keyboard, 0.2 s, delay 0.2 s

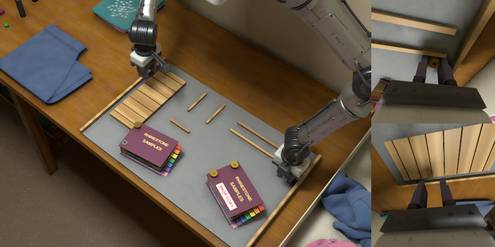R -125 1257 1118, 0 100 0, -61 0 -79, 30. L 312 1344 773, 0 100 -1, 76 0 -65, 26. Base. Camera 2185, 0 81 58, 100 0 0

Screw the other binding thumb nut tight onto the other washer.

L> a1 r4 s1 x25
